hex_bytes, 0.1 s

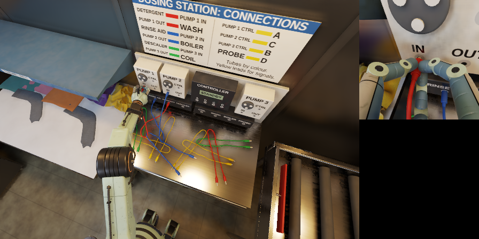R -242 823 675, 6 29 95, 80 56 -22, 6, tips 0 -11 145, 5 4 142, -10 11 146. Base. Camera 1909, -2 88 48, 100 2 0

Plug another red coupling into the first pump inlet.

8077FA81D800800800C97800800800800800800800800800800800800
